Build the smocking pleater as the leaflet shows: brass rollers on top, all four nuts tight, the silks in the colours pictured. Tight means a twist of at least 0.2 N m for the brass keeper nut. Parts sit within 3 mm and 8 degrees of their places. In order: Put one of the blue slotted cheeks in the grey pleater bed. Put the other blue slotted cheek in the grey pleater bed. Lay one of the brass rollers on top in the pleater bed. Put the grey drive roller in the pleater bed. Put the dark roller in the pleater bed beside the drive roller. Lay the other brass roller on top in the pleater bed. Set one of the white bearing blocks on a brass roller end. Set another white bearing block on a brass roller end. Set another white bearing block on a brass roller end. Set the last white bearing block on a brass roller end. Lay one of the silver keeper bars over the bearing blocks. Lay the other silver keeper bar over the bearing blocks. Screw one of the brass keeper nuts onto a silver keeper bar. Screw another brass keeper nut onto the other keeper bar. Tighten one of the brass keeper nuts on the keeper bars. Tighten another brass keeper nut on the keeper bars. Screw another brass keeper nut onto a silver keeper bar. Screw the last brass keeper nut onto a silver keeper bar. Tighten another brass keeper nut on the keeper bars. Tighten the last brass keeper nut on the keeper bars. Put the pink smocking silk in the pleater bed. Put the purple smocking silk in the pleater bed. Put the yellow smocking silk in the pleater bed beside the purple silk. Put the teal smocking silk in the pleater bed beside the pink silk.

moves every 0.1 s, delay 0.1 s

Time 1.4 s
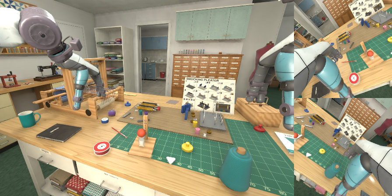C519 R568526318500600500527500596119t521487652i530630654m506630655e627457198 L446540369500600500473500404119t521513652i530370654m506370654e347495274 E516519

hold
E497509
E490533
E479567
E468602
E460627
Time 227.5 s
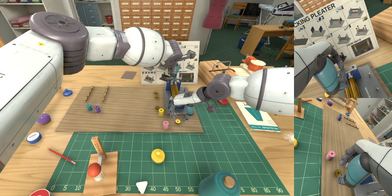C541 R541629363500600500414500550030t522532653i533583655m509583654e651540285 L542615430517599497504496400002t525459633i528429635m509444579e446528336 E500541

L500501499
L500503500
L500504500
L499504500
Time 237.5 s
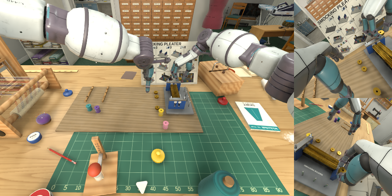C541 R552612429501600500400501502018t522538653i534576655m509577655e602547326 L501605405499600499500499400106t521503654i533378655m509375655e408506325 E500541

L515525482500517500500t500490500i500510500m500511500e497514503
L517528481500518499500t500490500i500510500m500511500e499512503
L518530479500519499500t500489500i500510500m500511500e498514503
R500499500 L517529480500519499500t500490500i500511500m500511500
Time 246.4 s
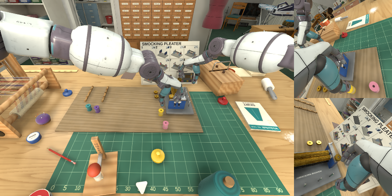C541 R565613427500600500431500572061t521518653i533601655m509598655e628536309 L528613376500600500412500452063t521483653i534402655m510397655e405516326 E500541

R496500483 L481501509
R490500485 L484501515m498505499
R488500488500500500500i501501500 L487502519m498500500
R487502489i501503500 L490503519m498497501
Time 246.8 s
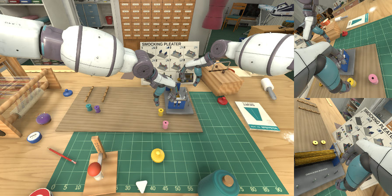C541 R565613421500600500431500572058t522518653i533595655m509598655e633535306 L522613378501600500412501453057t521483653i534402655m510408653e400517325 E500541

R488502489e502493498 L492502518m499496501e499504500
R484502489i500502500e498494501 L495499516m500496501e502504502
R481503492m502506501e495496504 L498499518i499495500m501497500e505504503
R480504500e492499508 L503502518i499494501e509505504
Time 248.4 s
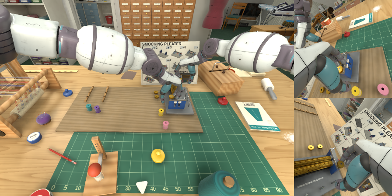C541 R559614428500600500431500572061t522518653i534600655m509599655e626536311 L530613382500600500412500452061t521483653i534402655m509400655e409517328 E500541

R516499495 L491500484m500504500
R512498489i499496500 L486499490m500505500
R507500485i500496499e513495489 L483500495m500507499
R501500484e512494490 L481501502
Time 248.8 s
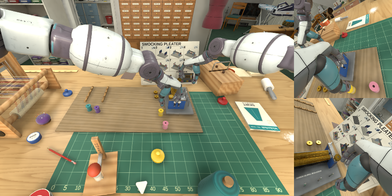C541 R565614427500600500431500573060t522518653i533598655m509598655e629537309 L528613376500600500412500452062t521483653i534402655m510397655e406515327 E500541

R496500485e510494491 L481501508m498507499
R491501486i501501500e506496495 L484501514
R489500489i501502501e504495496 L488502518
R487502489i501503501e503495497 L490502519m498497501
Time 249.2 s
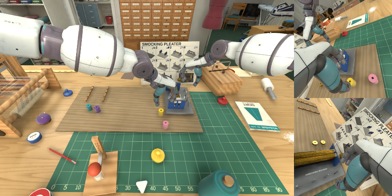C541 R565613422500600500431500573058t522518653i533594654m509598655e633534305 L522613377501600500412501453058t521483653i534402655m510407653e401516325 E500541

R488502489i501503501 L492502518m500496501
R485502489i500502500 L495499517m500496501
R482502493m502505501 L498500518i500496500m501497500e505504503
R481503500m502506501 L503501519i500494500e511502505
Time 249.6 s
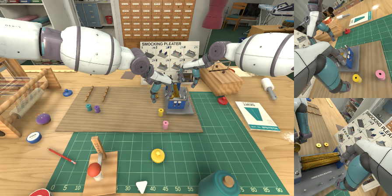C541 R560612417500600501432499573058t522518653i534598655m508594654e634532304 L518613384500600500412500452057t521483654i534407654m508403655e399519325 E500541

R483504506m501507502 L508502518i500492501e513504506
R487504512m501508502 L514502512i500491501e514503506
R492503515m500509502 L518501506i501491501e515501506
R498502517 L519500499i501493500e515497505
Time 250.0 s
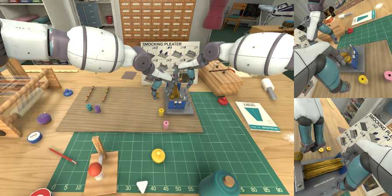C541 R554613417500600500431500572059t522518653i534598655m510597655e632532307 L521613390500600499412500452059t521483654i533404655m509402654e404521327 E500541

R504500517m499503500 L517499493e511495503
R508499515m499498499 L514499488i500502500e509493502
R510500512m499496499 L510501486i500504500e506493501
R508500508m499496499 L505500491i500504500
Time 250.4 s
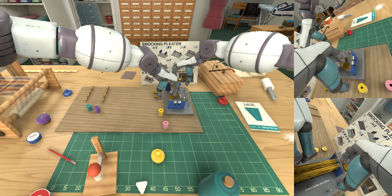C541 R554613424500600500431500572062t522518653i534598655m510603655e627534310 L527613388500600500412500452062t521483653i534397655m509402654e408519328 E500541

hold
L500500499i500501500
hold
hold
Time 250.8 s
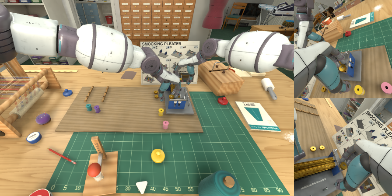C541 R556613426500600500431500572060t522518653i534598655m509599654e626534311 L529613385500600500412500452061t521483653i534401655m509402654e409517328 E500541

R505501504 L503500494
R510502509 L506501488
R515502510 L506501484
R517501506 L503501483
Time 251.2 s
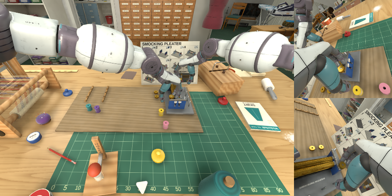C541 R558613427500600500431500572061t522518653i534600655m509599654e626535311 L530613383500600500412500452061t521483653i534401655m509400655e410517328 E500541

R517501499i500498500 L496500483e494492496
R515500494 L490499485m500504500e491493495
R511499488i500497500 L485498490m500504500e487495494
R507500484i500496500 L482500495m500506499e485498494
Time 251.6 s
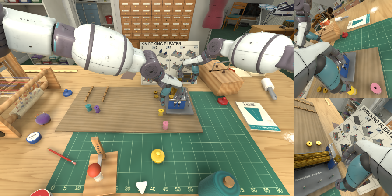C541 R564614428500600500431500573062t522518653i534601655m509599654e628537310 L529613377500600500412500452062t521483653i534401655m509398655e407514327 E500541

R500500483i500497500 L481501503m499507499
R495499484e509493492 L482500510m498506499
R489500485i501500500e506493494 L485501515
R488501488i501502500e504494496 L487502518
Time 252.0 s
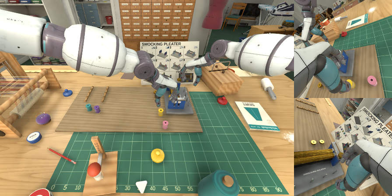C541 R565613422500600500431500573059t522518653i533595655m509599654e633536306 L523613376500600500412500453058t521483653i534401655m510406654e402514325 E500541

R487502490e502496498 L490503518m499496501
R487502489i500502500m501500501e502495498 L492501518
R484502489m502503501e499496501 L495500517m500497501
R481502493e495498505 L498501518m501498500
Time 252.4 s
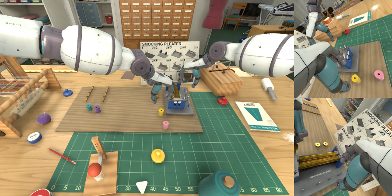C541 R561613417500600501432499573057t522518653i534597655m507594653e634533304 L519613382500600500412500453057t521483654i534406655m508404654e400517325 E500541

R481503501m502507502e491499508 L504501519i499493500m501498500
R483504507m502508502e489501510 L509502518
R488504513m501508502e486502513 L515502512i500492500
R494502516e486504513 L519501505i501493500
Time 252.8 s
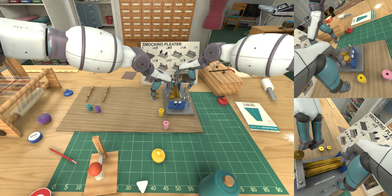C541 R554613416500600500431500572059t522518653i534598655m510596654e633532306 L520613389501600500412500452059t521483654i533405654m509402655e403520327 E500541

R499499517m499502500e488503510 L518498498i501499500
R504499515e490505509 L515498492i501501500
R507499514m498499500e493505506 L512499487i500503500
R510500513m499498500e495505504 L510499485
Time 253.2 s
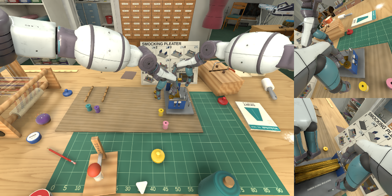C541 R553614422500600500431500572062t522518653i534598655m510603655e627533310 L526613389500600500412500452062t521483653i534399655m509402655e408519328 E500541

R513501512m499496499e497505503 L508501485
R514500512e497505503 L508501485i500502500
R515501509m500498499e499505501 L506501484i500501500
R516500505e502503499 L502499483
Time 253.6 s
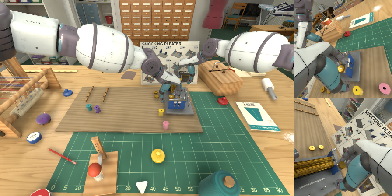C541 R558614427500600499431500572061t522518653i534600655m509599655e626536311 L530614383500600500412500452061t521483653i533402655m509400655e410516328 E500541

R517500499e506502496 L496500483m500502500
R515500494i500497500e510501492 L490501485m500504499
R512499489e512498491 L486499491
R508500485i500495500 L483500496m499505499
